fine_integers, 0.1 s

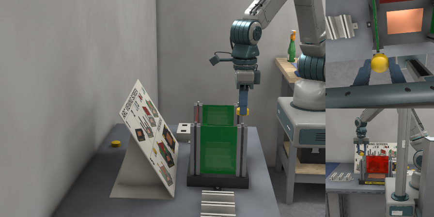R 367 392 250, 0 -1 -100, -4 -100 1, 34. Base. Camera 495 1586 619, 9 -95 -30, -100 -9 -2
36660,39238,25031,31352,-590,-48,3435,0,0,0

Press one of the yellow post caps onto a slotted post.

36669,39484,23513,31405,-566,-20,2436,5,2,-1
